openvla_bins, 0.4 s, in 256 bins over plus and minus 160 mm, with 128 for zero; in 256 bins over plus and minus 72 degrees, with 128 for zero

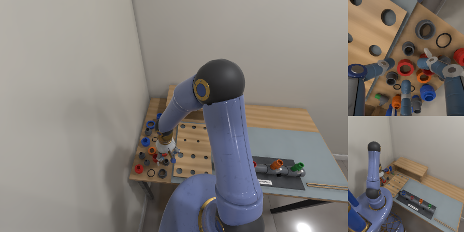R -40 193 781, -1 61 80, -99 -9 6, 44, tips 0 -30 146, 26 15 146, -26 15 147. Base. Camera 843, 0 -62 -79

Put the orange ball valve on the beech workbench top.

207 123 119 128 134 136 78 128 128 128 128 128 128 128 128 128 128 128 128
